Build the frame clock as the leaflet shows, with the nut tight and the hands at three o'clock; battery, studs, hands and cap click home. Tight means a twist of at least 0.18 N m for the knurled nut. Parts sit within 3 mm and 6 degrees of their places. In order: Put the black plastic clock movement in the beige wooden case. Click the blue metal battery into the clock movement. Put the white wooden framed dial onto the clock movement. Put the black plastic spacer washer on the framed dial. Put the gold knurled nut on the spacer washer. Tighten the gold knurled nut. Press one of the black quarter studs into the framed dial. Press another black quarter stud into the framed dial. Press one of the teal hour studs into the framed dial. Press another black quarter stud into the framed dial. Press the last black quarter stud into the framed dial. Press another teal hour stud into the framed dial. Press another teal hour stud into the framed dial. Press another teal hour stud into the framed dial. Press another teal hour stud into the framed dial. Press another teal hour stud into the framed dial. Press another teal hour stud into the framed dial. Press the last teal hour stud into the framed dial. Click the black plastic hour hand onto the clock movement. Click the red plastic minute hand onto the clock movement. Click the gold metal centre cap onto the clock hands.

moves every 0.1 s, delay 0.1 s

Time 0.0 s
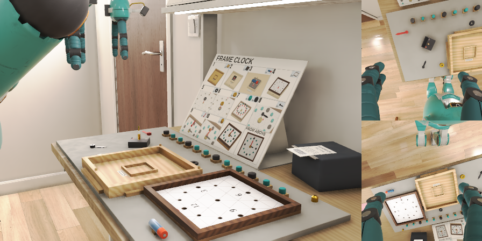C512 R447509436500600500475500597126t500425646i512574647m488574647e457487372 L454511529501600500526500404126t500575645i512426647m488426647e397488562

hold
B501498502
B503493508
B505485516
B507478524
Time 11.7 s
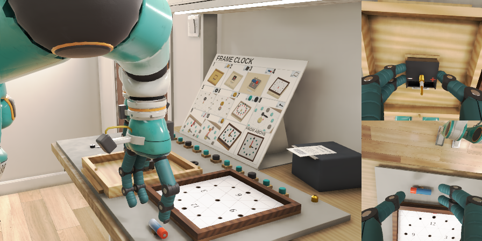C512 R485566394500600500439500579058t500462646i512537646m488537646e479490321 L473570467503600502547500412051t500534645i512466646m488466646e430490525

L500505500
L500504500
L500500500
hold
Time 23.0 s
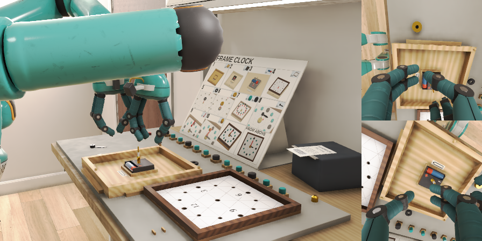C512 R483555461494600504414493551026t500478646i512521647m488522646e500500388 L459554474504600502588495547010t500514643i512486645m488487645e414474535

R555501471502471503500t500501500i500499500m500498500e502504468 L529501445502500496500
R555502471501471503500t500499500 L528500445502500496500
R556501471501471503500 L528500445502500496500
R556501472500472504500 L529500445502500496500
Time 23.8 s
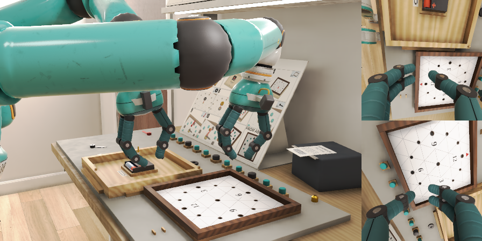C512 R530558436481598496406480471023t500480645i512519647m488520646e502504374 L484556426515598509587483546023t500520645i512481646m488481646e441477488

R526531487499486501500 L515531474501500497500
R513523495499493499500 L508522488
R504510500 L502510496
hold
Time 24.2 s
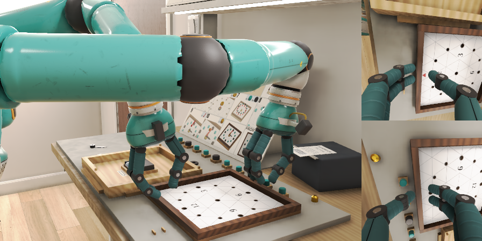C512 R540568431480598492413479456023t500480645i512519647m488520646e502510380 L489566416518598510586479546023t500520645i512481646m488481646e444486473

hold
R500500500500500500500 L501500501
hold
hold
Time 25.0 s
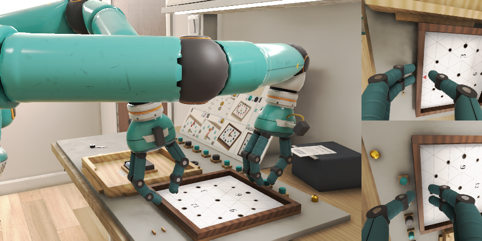C512 R539569432481598491413479455023t500480645i512519647m488520646e501510381 L489569416518598509586480546023t500520645i512481646m488481646e444488473

R500513500 L500512500
R501507500500500500500t500504500i500496500m500496500 L500505500t500496500i500504500m500503500
R500504500i500495500m500495500 L501501500t500495500m500504500
Rt500504500i500495500 L500503500i500505500
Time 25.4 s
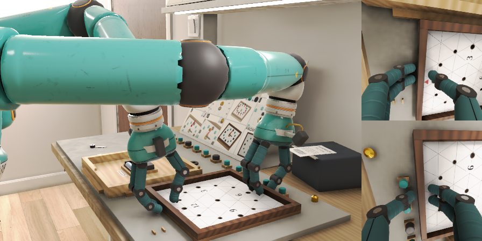C512 R539574432482598491413479455020t500481645i512518647m488518646e502511381 L489573416518598509586480546020t500519645i512482646m488482646e445491473

Rt500504500i500495500m500495500 Lt500495500i500505500m500504500
R500503499t500504501i500495500m500495500 Lt500495500i500505500m500504500
Ri500495500m500495500 Li500505500m500504500
Rt500498500i500494500m500495500 Li500499500m500504500
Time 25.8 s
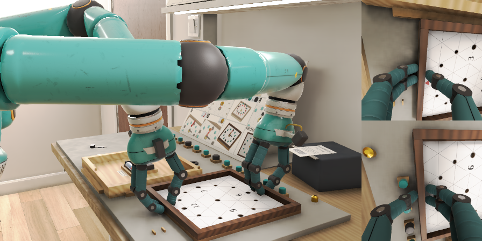C512 R539574432482598491413479455011t500485646i512515647m488513647e501512381 L489574417518598509586479546011t500514646i512486647m488486646e445491473

Ri500493500m500499500 Lt500497499i500503499m500502500
Ri500493499m500500499 L501500500t500490496i500508497m500506498
R500501500i500493499 L501497500t500484492i500513494m500511495
R500497500i500492499 L501493500t500483491i500514494m500513494
R501490500t500501500i500497499 L501486500t500483492e498488501
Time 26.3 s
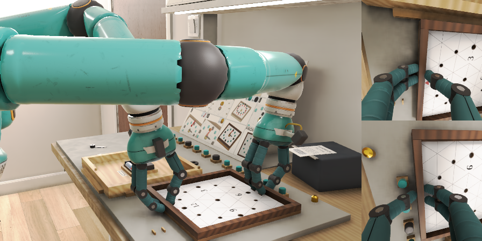C512 R539573432481598490413479455011t500483646i512510648m488512646e501511381 L489573416518598509586480546008t500512645i512488646m488487646e445491473

R501483500t500507498i500494497m500495499 L500483500
R500484500t500514495i500490495m500490497 L499485500
R499491500t500517492i500486493m500487495 L499491500
R500495500m500489495 L500494500
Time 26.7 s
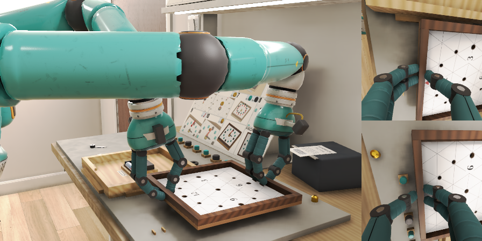C512 R539568432481598490413479455008t500485645i512509647m488510646e501509381 L489567417518598509586480546007t500512645i512488646m488488646e444487473

Rt500516493i500485493m500488495
hold
L500500500500500499500
hold
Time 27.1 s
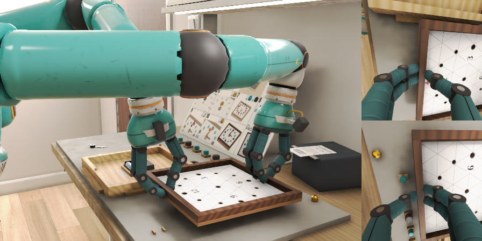C512 R539567432481598491413479455007t500485645i512509647m488509646e501508381 L489566417518598509586480546007t500512645i512488646m488488646e444486473

hold
R500496500 L500496500
R500491500 L500491500
R500483500 L500483500
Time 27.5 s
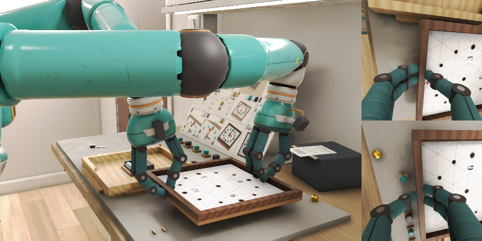C512 R539566432481598490413479455007t500485645i512509647m488509646e501508381 L490565417519598509586479546007t500512645i512488646m488488646e444486473

R500477500 L499477501500501500500
R499477499500504500500 L497477506500505500500
R498482496500509500500 L494482513500509500500
R496489493500517500500 L490489524500516500500
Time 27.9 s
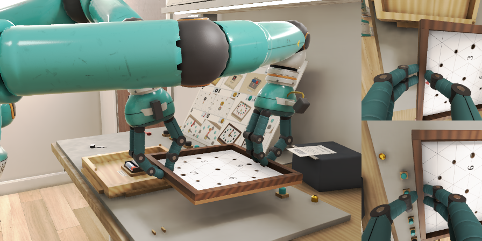C512 R539558432481598491412479457007t500485645i512509647m488509646e501504380 L489557418519598509588479544007t500512645i512488646m488488646e443481476

R493494490500523500500 L488494533500523499500
R490498489500526501500 L488498538500526500500
R487500488500526501500 L490499539500527500500
R485500488500526501500e497496469 L493500538500527500500
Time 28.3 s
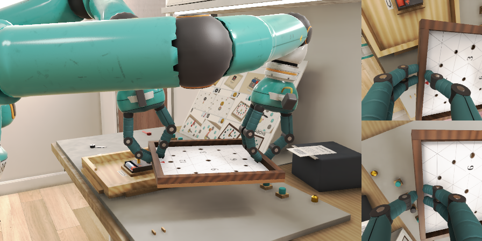C512 R536555428480598497403479486007t500485645i512509647m488509646e501503372 L484554430521598503597479516007t500512645i512488646m488488646e440477493

R482500488500527501500 L496500537500527500500
R480499489500527501500 L499499536500527500500e484504540
R478499490500527501500 L501499535500527499500
R475500492500526501500 L503500534500527499500
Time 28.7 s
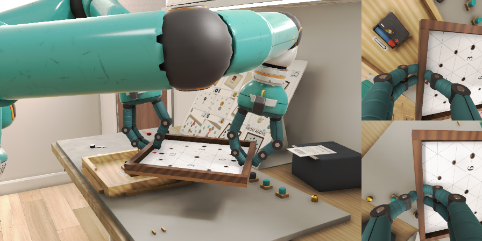C512 R528555423480598506407479530007t500485645i512509647m488509646e500502358 L482554448520598494594479472007t500512645i512488646m488487646e434479512

R473499493500526501500 L505500533500527500500
R471500494500527501500 L507500530499527500500
R470500495500527501500e489489475 L509499528499527500500
R468499497500526501500e489489478 L510499526499527500500
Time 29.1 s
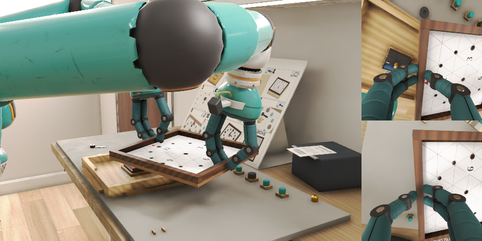C512 R516556420484598513426479564006t500485645i512509647m488509646e496500345 L483554462515598487575480437007t500512645i512488646m488487646e428484525

R467499499500526500500 L512499524500527499500
R466500502501527501500 L513501522500527499500
R465500504501527501500 L513500519499527500500
R464500506500527501500 L513500516499526500500
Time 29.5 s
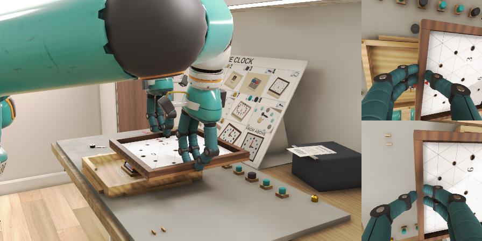C512 R502555420491598519456479587006t500485645i512509647m488508646e491497337 L488554472509598482544480413007t500512645i512488646m488487646e426489530

R464500508500526501500 L514500514499526500500
R464499510500526501500 L514500512500527499500
R463499512500527501500 L513500509500527499500
R463500515500527501500 L512500507500526500500
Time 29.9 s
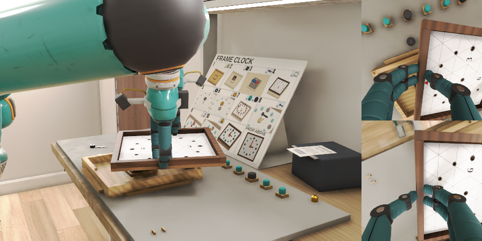C512 R489555424498598521488479597007t500485645i512509647m488508646e491495337 L493554477502598480512480403007t500512645i512488646m488487646e428494528

R463500517500527501500e513499531 L512500505500526500500
R464500519500527501500e515497541 L512499503499527499500
R465500521500527500500 L511499502499527499500i500512496m500513495
R466500524500527500500 L509499500500526499500e512501481
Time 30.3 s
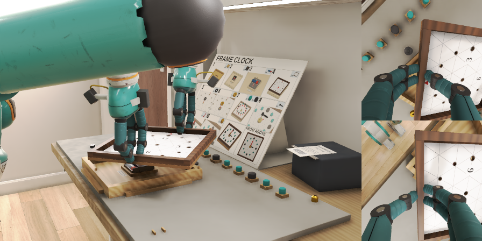C512 R473555431506598520527479594006t500485645i512509647m488509646e497495350 L498554479494598480473479406007t500512645i512488646m488487646e433497522

R467500526500527501500 L508499498501526499500e512499479
R468500527500527501500 L506500495500527500500e511500478
R469501529500526501500 L504500494500527500500
R471500531500526501500 L502499493500526499500
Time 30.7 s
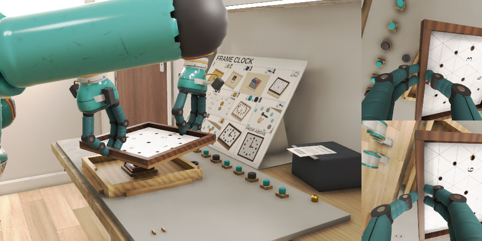C512 R458555444515598516565479573006t500486645i512510647m488510646e501495377 L500554477485598484435479427007t500513646i512489646m488489646e438498513

R474500531500526501500 L500499492501525499500
R480500525500520501500 L500499493501519499500t500481491i500510496m500510496
R487500516500513501500t500514494i500483492m500487494 L500499496500512499500
R493500507 L501499499500506499500
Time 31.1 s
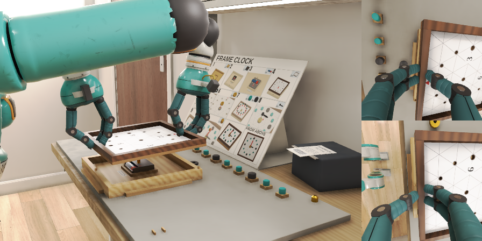C512 R449555456519598511585478548006t500487645i512511648m488510646e496494401 L500554474482598490415479451007t500514646i512490646m488489646e441498507

R496500502499502501500
hold
hold
R498500499500499501500
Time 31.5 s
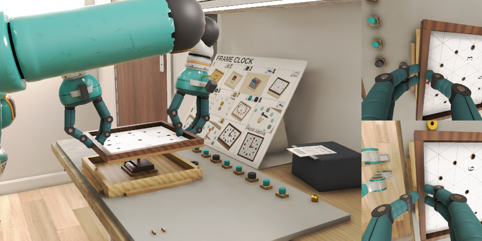C512 R449556457519598509587479544006t500487645i512511648m488511646e495494405 L500554474481598491413479455007t500514646i512490646m488489646e441498507

Rt500513494i500482492m500485493 L501501502500499500500
R497501499500498502500 L500503503500498501500
R496502499500498503500 L500504503
R497503498500498502500 L500504503501498501500
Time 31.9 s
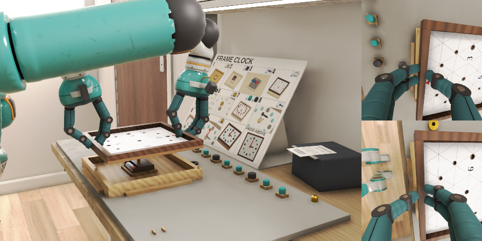C512 R448556457518598510587480546006t500487645i512511648m488510646e495494404 L499555474480598490414478454007t500514646i512489646m488489646e441499507

R497504498500498502500 L501504503501498501500
R497505499 L501505502
R498505499 L502505501
R498505499 L502505501500499499500
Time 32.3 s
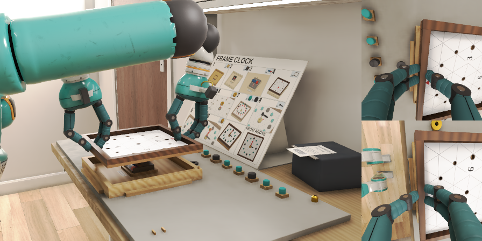C512 R448558457516598510586481547006t500487645i512511648m488510646e496496403 L498558474479597491415477453007t500514646i512489646m488489646e441500507

R498506500 L502505501
R497506500 L502505502
R498506499 L502505502
R498506499 L502505501
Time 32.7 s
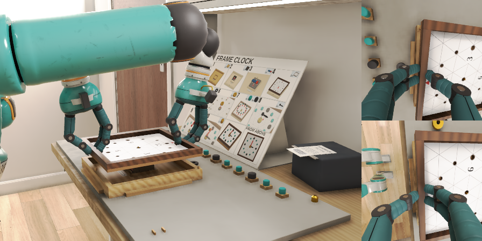C512 R448560457516598511586481547006t500487645i512511648m488510646e496498404 L499560474479597490415477453007t500514646i512490646m488489646e441501508

R498506499 L502504501
R498505499 L502503501
R498503499 L502502501t500480490i500509497
L502501501
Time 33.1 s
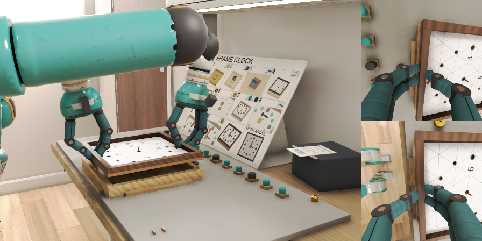C512 R448562457516598510586481547006t500487645i512511648m488510646e496499404 L499562474479597490415477453007t500514646i512489646m488489646e441502508

hold
hold
hold
R497502499 L502500500
R497504499499500500500 L501502500
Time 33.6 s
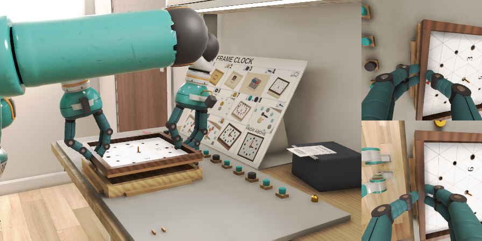C512 R448562457516598511586481547006t500487645i512511648m488510646e496499404 L498563474479597490415477453007t500514646i512489646m488489646e441503508

R497506499 L501503500
R498506499 L502504501
R498506499 L502505501
R498506499 L502505501
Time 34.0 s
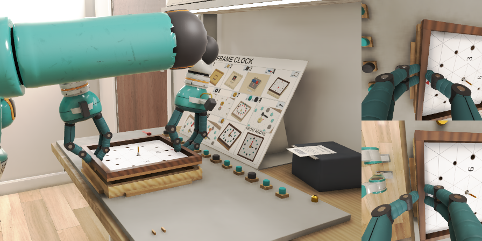C512 R448565457517598510586480547006t500487645i512511648m488510646e496501405 L498565474479597490415477453007t500514646i512489646m488489646e441504508

R498506499t500512495m500485493 L502505501
R498506499 L502505501
R498506499 L502504501m500509497
R497505499 L502504501
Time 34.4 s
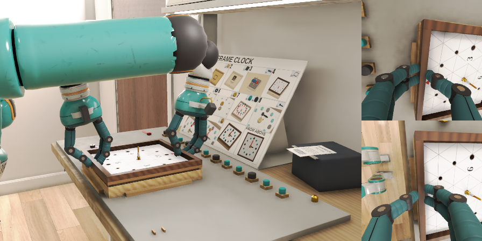C512 R448567457517598510586480547006t500487645i512511648m488510646e496502405 L498567474479597490415477453007t500514646i512489646m488489646e441505508

R497503499
R499500500 L501499500
hold
hold
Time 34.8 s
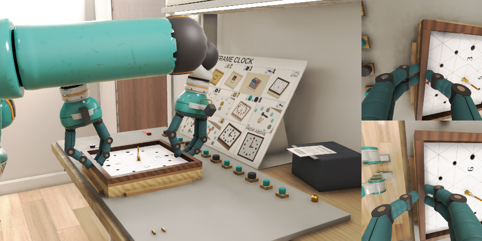C512 R448568457517598510586480547006t500487645i512510648m488510646e496503405 L498568474479597490415477452007t500514646i512489647m488489646e441505508

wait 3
L500499500
hold
hold
R499500499
L500499500
hold
hold
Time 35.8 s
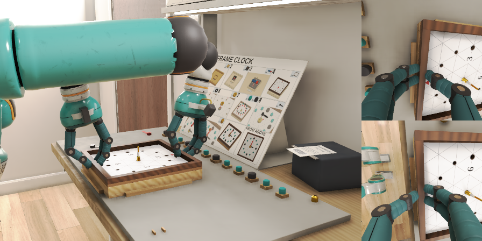C512 R448568457517598510586481547006t500487645i512510648m488510646e496503405 L498568474480597491415478452007t500513646i512489647m488489646e441505508

hold
Rt500515493i500480490m500483491 L500500500500500500500t500484492i500508497m500508497
Rt500524487i500473485m500475487 L501500500t500494497i500503499m500503499
Rt500527485i500471483m500473485 L503499500t500501500i500499500m500499500
Rt500527484i500470483 Lt500502500i500498500m500498500
Lt500502500i500496500m500496500
Rt500527485 Lt500502499i500495500m500495500
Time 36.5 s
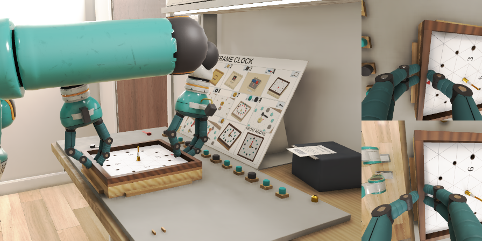C512 R448568457517598510586481547005t500487645i512510647m488510646e496503405 L499568474480597491415478452011t500516646i512489647m488489646e441505508

Lt500507499i500490500m500491500
L500500500i500492500
Lt500505499
Lt500501500
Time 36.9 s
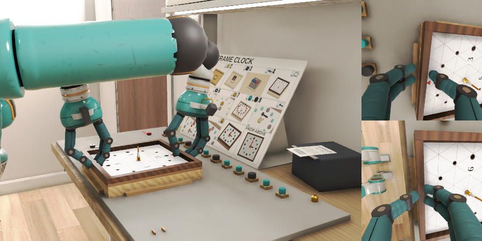C512 R448568457517598510586481547005t500487645i512510647m488510646e496503405 L499567474480597490415478452025t500523646i512481647m488481646e441505507

Lt500499500
hold
L499498500
L501492500
L502484501
L499480502500496500500
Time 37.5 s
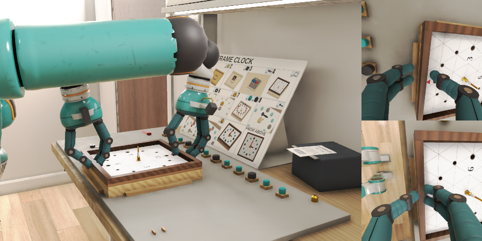C512 R448568457517598510586481547005t500487644i512510647m488510646e496503405 L499566475480597490415478452028t500523646i512478647m488478646e441505507

L494481504500490499500
L486488507501479499500
L478495509502468498500
L471499511502459498500
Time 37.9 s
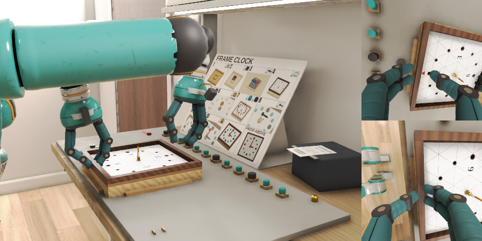C512 R448568457517598510586481547005t500487645i512510647m488510646e496503405 L497559476483598488424479439028t500523646i512478647m488478646e438500514

L467499512503454498500
L465500512503452500500
L465500511503452500500e468485532
L466500511504452500500e470482525
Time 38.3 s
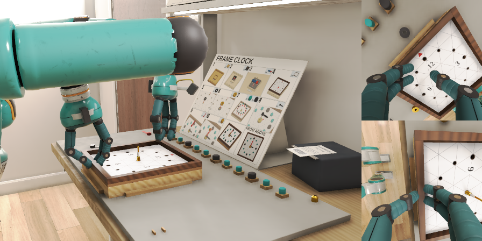C512 R448568457517598510586481547005t500487645i512510647m488510646e496503405 L486559480494599485467484407028t500523646i512478647m488478646e425496533

R499500499500500500500t500522489i500475487m500478488 L466500511504451501500e473484520
R498500499t500509496i500490496m500491496 L467499511503451502500e475486517
R498500499499500500500t500499500i500501500m500501500 L466502512503452503500e476488514
Rt500498500i500502500m500502500 L467500512503452503500e478486511
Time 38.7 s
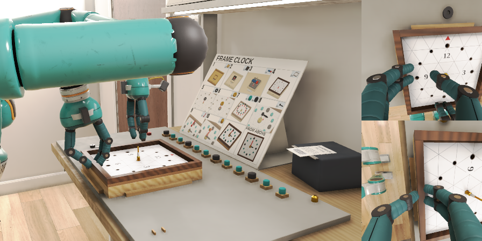C512 R448568457517598510586480546006t500487645i512510647m488510646e496503405 L471559485504599489537489408028t500523646i512478647m488478646e413490542

R498499499t500497500i500502500m500502500 L467503511503451504500
R498492499t500495500i500502499m500502499 L468502511503451504500
R498485498t500492500i500510498m500508499 L468504511502452505500
R503476500500497500500t500494501i500510498m500509500 L471502511501457504500
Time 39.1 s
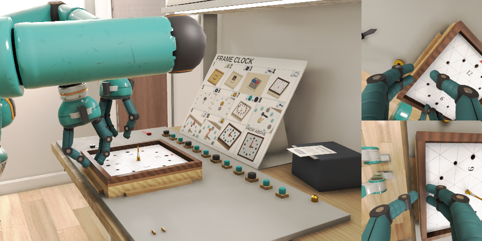C512 R447566456517598510586481547014t500484645i512515648m488515647e496502405 L455560491505600498593495463028t500523646i512478647m488478646e404485547

R510472504499493501500t500496501i500507499m500507501 L475501509501463504500e484494506
R525476511498484502500t500498501i500502500 L483500506500474503500
R540484516497474503500 L491500503500485502500
R550492520497468503500t500499500 L496500502500493501500
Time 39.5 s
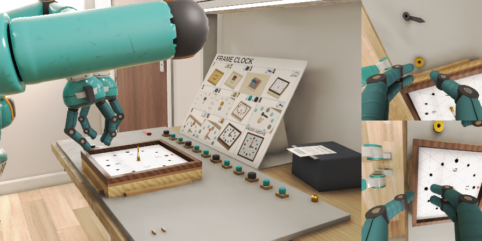C512 R449557457515598510582482554027t500478645i512523646m488522647e497496400 L445561495501600500599499513028t500523646i512478647m488478646e397483550

R554498522497466503500
R554500522496464502500 L500500500
R555500523495463501500
R556502524495462500500
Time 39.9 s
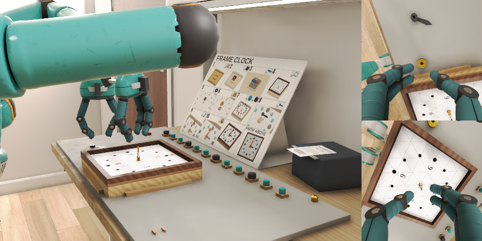C512 R471554466505599510550489586028t500477646i512522647m488522647e499499393 L444560495500600500597500522028t500523646i512478647m488478646e396483550

R557506524495461500500e495504520
R552512522496464499500e493504525
R543517519497470498500
R529516512497479498500
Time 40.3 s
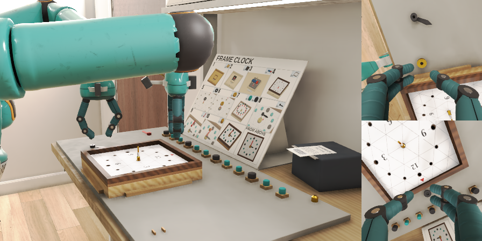C512 R497556476498600502491498600028t500477646i512522647m488522647e497502401 L444561495500600500598500522028t500523646i512478647m488478646e396483550

R514509506498489499500
R505502503500496499500
hold
hold
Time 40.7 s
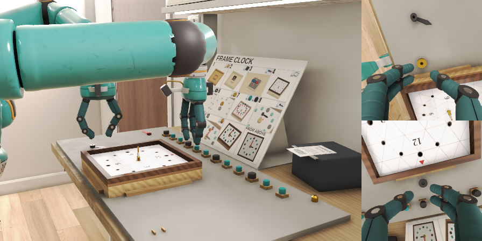C512 R506560480499600499471500596028t500477646i512522647m488522647e495504406 L444561495500600500598500522028t500523646i512478647m488478646e396483550

R499500500500500499500
Rt500497501i500503501m500503501
R500500500t500483505i500516504m500516504
Rt500466505i500535504m500535504
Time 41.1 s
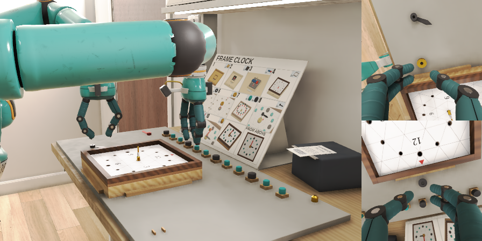C512 R505560480500600500471500596029t500477646i512523647m488523647e496504406 L444561495500600500598500522028t500523646i512478647m488478646e396483550

Rt500458500i500541500m500541500
Rt500464496i500537496m500537496
Ri500523495m500523495
Rt500489497
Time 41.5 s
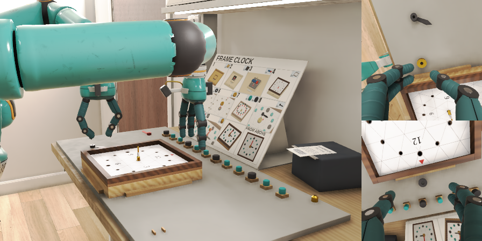C512 R506560480500600500471500596098t500441650i512557651m488557651e496504406 L444560495500600500598500522028t500523646i512478647m488478646e396483550

Rt500495498
Rt500499499i500500499m500500499
R500501500t500508499i500491500m500491500
R500503500t500512500i500488500m500488500
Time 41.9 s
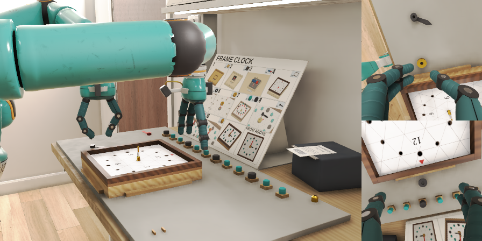C512 R506560480500600500471500596126t500426646i512573646m488573647e496504406 L444560495500600500598500522028t500523646i512478647m488478646e396483550

R500506500t500512500i500488500m500488500
R500509500t500509500i500489500m500489500
R500511500t500506500i500488500m500489500
R501512500t500505500i500488500m500489500
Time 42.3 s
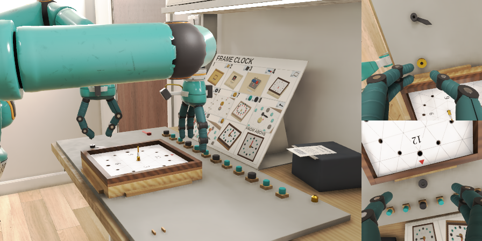C512 R506563480500600499471501596103t500439646i512559647m488559647e496505406 L444560495500600500598500522028t500523646i512478647m488478646e396483550

R501512501t500505500i500488500m500489500
R501512500t500507500i500488495m500489497
R500511500t500508499i500488490m500489492
R500511500t500509500i500487485m500488487
